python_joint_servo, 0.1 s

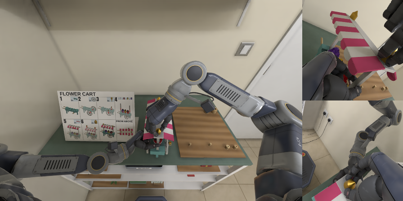R joints 33 90 -67 101 120 -86 -44, 344 -28 252, 0 -1 -100, -45 89 0, 12, tips 14 32 125, 24 59 126, 7 59 125, -10 42 56, -22 42 51. L joints 60 74 -132 127 123 24 14, 346 -26 155, -8 -96 -26, -100 8 0, 0, tips 16 -35 124, 17 -55 126, 7 -45 63, -10 -43 56, -22 -42 51. Torso joints 537. Base. Head 0 41. Camera 118 0 606, 75 0 -66, 0 -100 0
right.servo_j([0.574, 1.565, -1.176, 1.757, 2.102, -1.505, -0.760])
right.gripper.move(0.012)
right.move_thumb(0.014, 0.032, 0.125)
right.move_index(0.024, 0.059, 0.126)
right.move_middle(0.007, 0.059, 0.125)
right.move_ring(-0.010, 0.042, 0.056)
right.move_little(-0.022, 0.042, 0.051)
left.servo_j([1.044, 1.292, -2.295, 2.209, 2.152, 0.423, 0.246])
left.gripper.move(0.000)
left.move_thumb(0.016, -0.035, 0.124)
left.move_index(0.017, -0.055, 0.126)
left.move_middle(0.007, -0.045, 0.063)
left.move_ring(-0.010, -0.043, 0.056)
left.move_little(-0.022, -0.042, 0.051)
torso.move(0.537)
base.move(0.000, 0.000, 0.000)
head.move(0.000, 0.721)

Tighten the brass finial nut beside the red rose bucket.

right.servo_j([0.630, 1.573, -1.194, 1.832, 2.053, -1.410, -0.614])
right.gripper.move(0.000)
right.move_thumb(0.017, 0.045, 0.121)
right.move_index(0.023, 0.053, 0.124)
right.move_middle(0.006, 0.055, 0.123)
right.move_ring(-0.011, 0.042, 0.056)
right.move_little(-0.021, 0.041, 0.052)
left.servo_j([1.049, 1.274, -2.304, 2.197, 2.132, 0.418, 0.249])
left.move_thumb(0.019, -0.052, 0.118)
left.move_index(0.019, -0.038, 0.119)
left.move_middle(0.007, -0.045, 0.062)
left.move_ring(-0.010, -0.044, 0.055)
left.move_little(-0.021, -0.042, 0.051)
torso.move(0.542)
